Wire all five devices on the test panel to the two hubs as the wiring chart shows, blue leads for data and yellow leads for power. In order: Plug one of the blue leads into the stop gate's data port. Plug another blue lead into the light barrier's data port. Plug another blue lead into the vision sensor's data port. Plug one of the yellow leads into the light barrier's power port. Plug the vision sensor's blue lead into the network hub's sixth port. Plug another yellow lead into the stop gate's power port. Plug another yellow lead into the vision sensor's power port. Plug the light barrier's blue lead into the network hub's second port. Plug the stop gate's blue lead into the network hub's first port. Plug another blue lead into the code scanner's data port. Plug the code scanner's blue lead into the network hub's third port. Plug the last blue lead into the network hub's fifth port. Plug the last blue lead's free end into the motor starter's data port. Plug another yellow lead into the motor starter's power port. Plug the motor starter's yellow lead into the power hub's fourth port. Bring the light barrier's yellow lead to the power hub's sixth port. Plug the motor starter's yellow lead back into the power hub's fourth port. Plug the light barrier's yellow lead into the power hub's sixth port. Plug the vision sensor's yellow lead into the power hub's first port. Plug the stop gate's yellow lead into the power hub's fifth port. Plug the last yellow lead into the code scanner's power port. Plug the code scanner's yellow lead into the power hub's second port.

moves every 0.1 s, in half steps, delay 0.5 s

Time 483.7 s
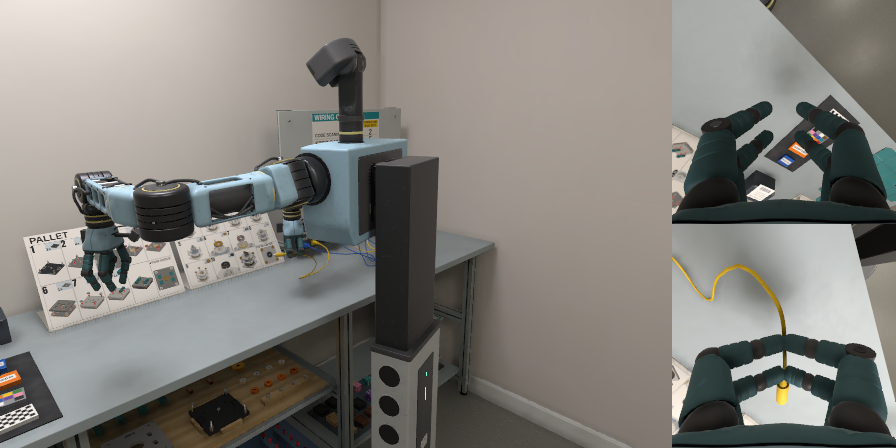C515 R462615605500600501517501402000t519495610i519506611m481506610r481494610e521555651 L364591493501600500487500401024t518520631i519480631m481480631r481520631e421538440

hold
B499497499
B496488497
B491475495
B486462492
B483452489
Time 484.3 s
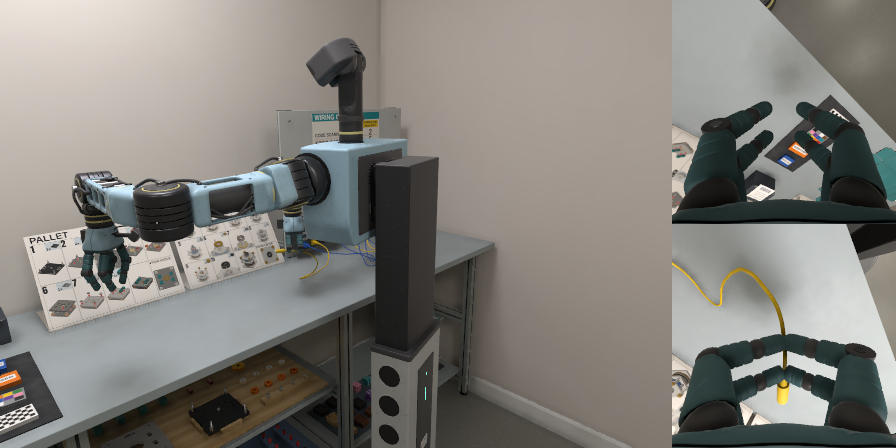C515 R463613606500600501511501401000t519495610i519506611m481507610r481493610e522554651 L364591493501600500487500401024t518520631i519480631m481480631r481520631e421538440

B480445487
B479442487
B479442487
B481446488
B484454490
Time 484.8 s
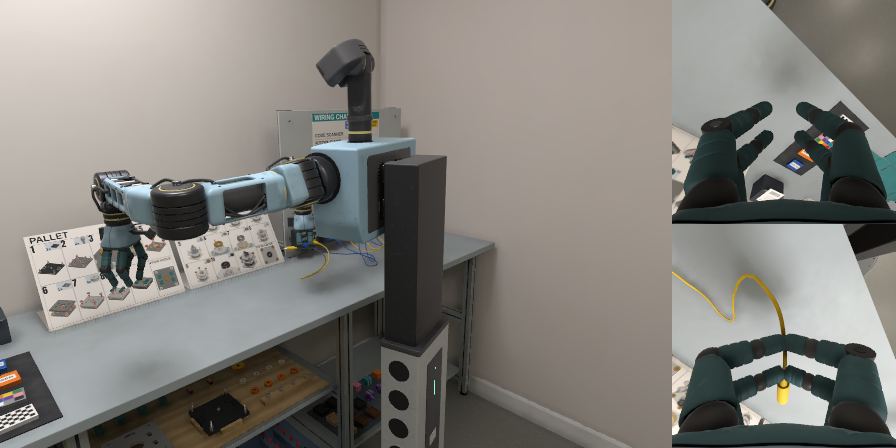C515 R474613614500600501509501400000t519495610i519506611m481507610r481493610e533554658 L373591503501600500485501401024t518520631i519480631m481480631r481520631e428538447

B487464492
B491476494
B496489497
hold
hold
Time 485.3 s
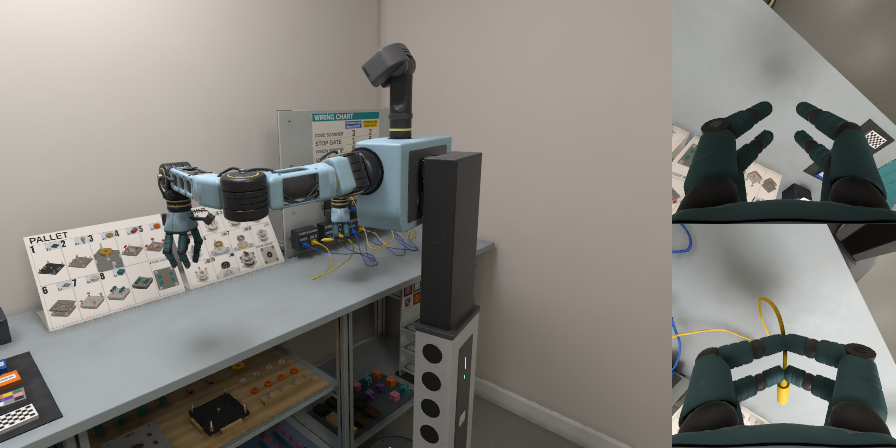C515 R504613636500600501505501400000t519495610i519506611m481507610r481493610e564554675 L398591529500600500480500402024t518520631i519480631m481480631r481520631e450538471

hold
hold
hold
hold
hold
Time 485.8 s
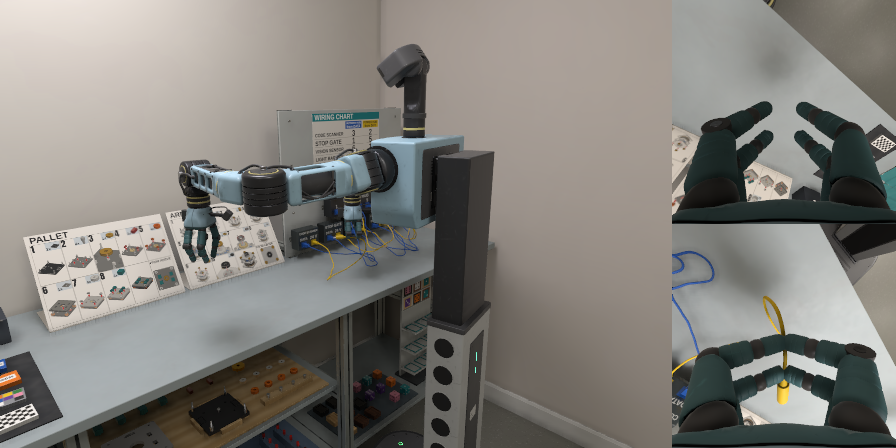C515 R513613641500600501503501400000t519495610i519506611m481507610r481493610e576554682 L405591536501600500479500402024t518520631i519480631m481480631r481520631e458538479

hold
hold
hold
hold
R510484515500502500500
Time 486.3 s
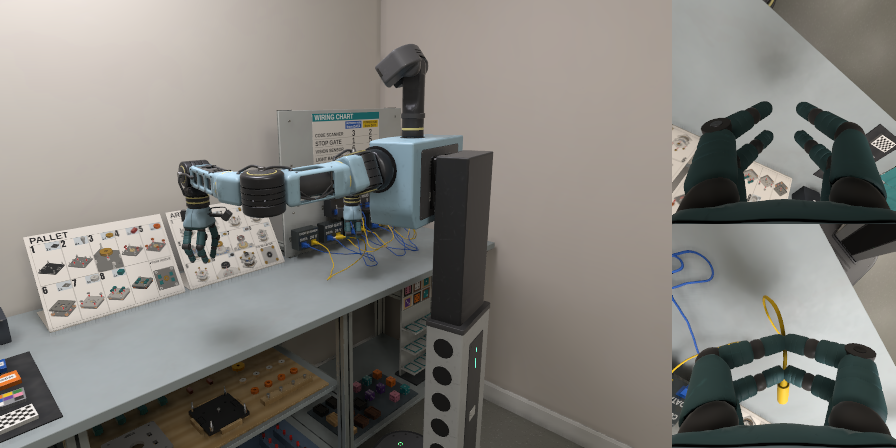C515 R513613641500600501503501400000t519495610i519506611m481507610r481493610e576554682 L405591536500600500479500402024t518520631i519480631m481480631r481520631e458538479

R517466530500506500500
R524442549500512500500
R530426564500520500500
R537410581500530500500t500505496i500491493m500493494r500508494
R543402594500538502500t500506495i500490492m500491493r500509493
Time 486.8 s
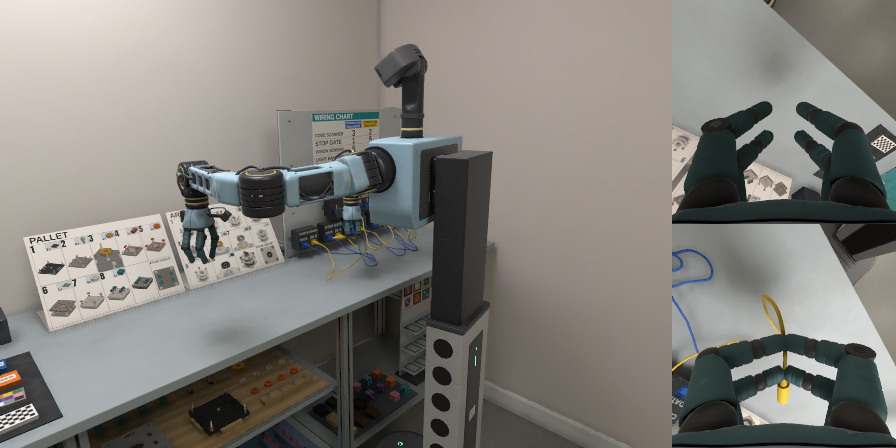C515 R513613641500600501503501400000t519495610i519506611m481507610r481493610e576554682 L405591536501600500479500402024t518520631i519480631m481480631r481520631e458538479

R549398608500542502500i500489491m500490492r500510492
R553400617500542500500t500507494i500488490r500511491
R553406627500538500500t500508494i500487490m500489491r500512491
R552412634500536500500t500508494i500487489m500488490r500512490
R550422638500536500500
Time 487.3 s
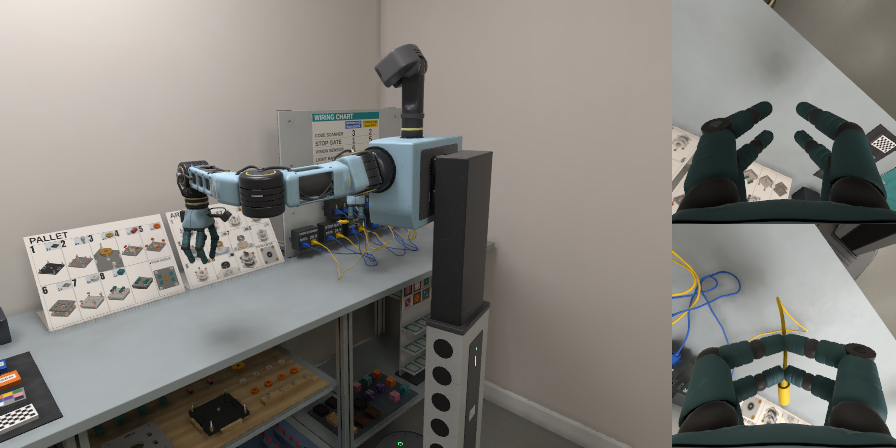C515 R518597655499600501487501401000t519495610i519506611m481506610r481493610e589546684 L405591536501600500479500402024t518520631i519480631m481480631r481520631e458538479

R547436642502538500500
R537462646502544500500
R523490648502546500500
R508520638502546500500e475504508
R495542622504542499500e459504513
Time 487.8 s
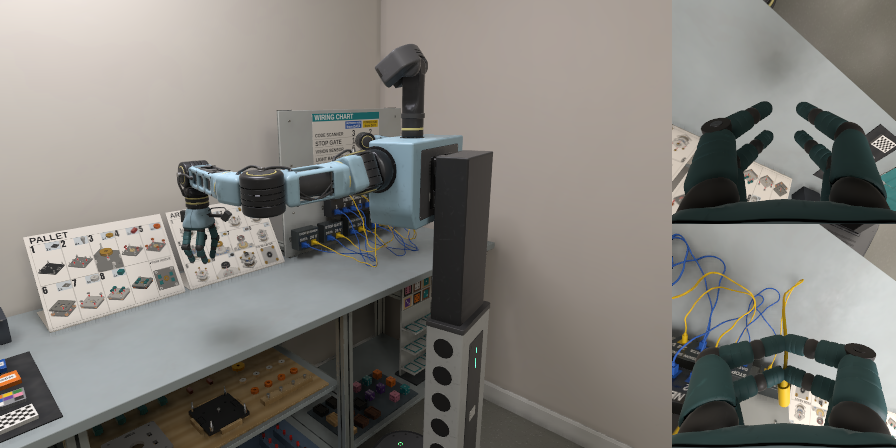C515 R528580678498600501463500407000t519496609i519506610m481506610r481494610e602539682 L405591536501600500479500402024t518520631i519480631m481480631r481520631e458538479

R483554600504534499500
R478554580504524499500
R475548559
R478540542504506501500
R486528525504504501500
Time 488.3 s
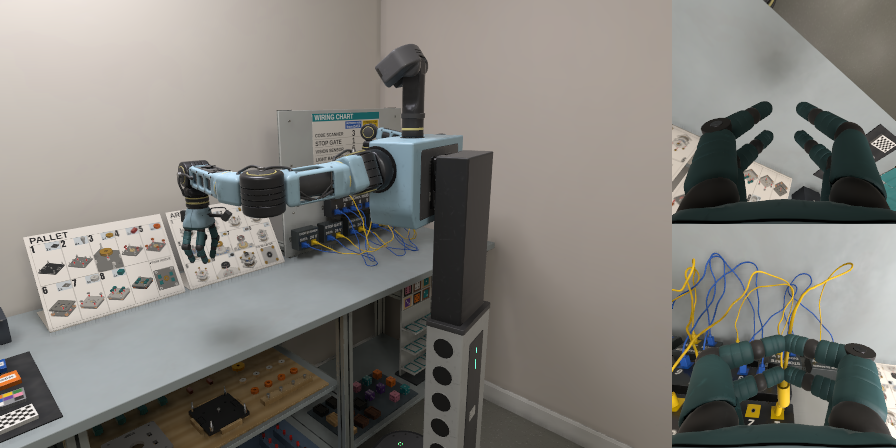C515 R533575707498600500436499423000t519496609i519506610m481506610r481494610e603537682 L405591536500600500479500402024t518520631i519480631m481480631r481520631e458538479

hold
hold
hold
hold
hold
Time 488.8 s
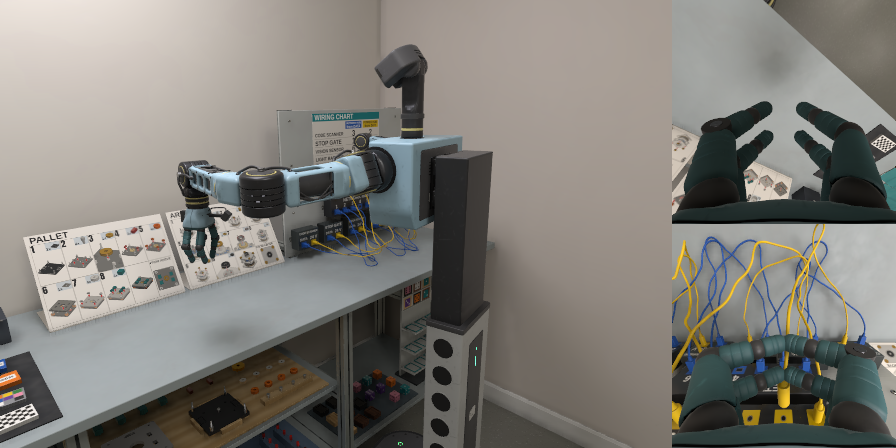C515 R528585722499600501426500432000t519496609i519506610m481506610r481494610e594539684 L405591536500600500479500402024t518520631i519480631m481480631r481520631e458539479

hold
hold
hold
hold
hold
